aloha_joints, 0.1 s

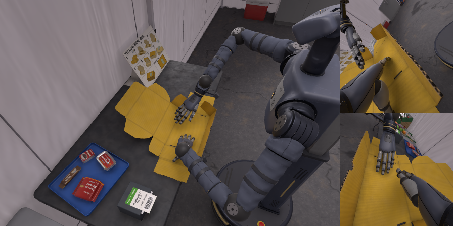R joints 84 35 -118 102 64 -25 21, 485 -50 812, -1 0 -100, 48 88 0, 30, tips 55 104 74, 27 145 95, 4 153 101, -18 145 98, -40 122 85. L joints 18 41 -38 100 71 -60 -69, 456 164 748, 24 -1 -97, 1 100 -1, 96, tips -16 28 105, 29 -144 96, 5 -153 102, -18 -143 100, -34 -118 92. Torso joints 697. Base. Camera 260 770 1759, 28 -62 -73, -92 -38 -3
[0.315, 0.720, -0.659, 1.738, 1.239, -1.040, -1.202, 1.00, -0.016, 0.028, 0.105, 0.029, -0.144, 0.096, 0.005, -0.153, 0.102, -0.018, -0.143, 0.100, -0.034, -0.118, 0.092, 1.474, 0.603, -2.058, 1.780, 1.119, -0.439, 0.366, 0.32, 0.055, 0.104, 0.074, 0.027, 0.145, 0.095, 0.004, 0.153, 0.101, -0.018, 0.145, 0.098, -0.040, 0.122, 0.085, 0.697, 0.000, 0.000, 0.000]

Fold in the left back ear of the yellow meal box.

[0.322, 0.702, -0.688, 1.703, 1.194, -1.054, -1.187, 1.00, -0.011, 0.021, 0.113, 0.031, -0.135, 0.105, 0.009, -0.144, 0.112, -0.018, -0.143, 0.099, -0.034, -0.118, 0.092, 1.406, 0.557, -2.015, 1.729, 1.028, -0.464, 0.454, 0.31, 0.055, 0.104, 0.074, 0.027, 0.145, 0.095, 0.004, 0.154, 0.101, -0.018, 0.144, 0.097, -0.040, 0.122, 0.085, 0.696, 0.000, 0.000, 0.000]
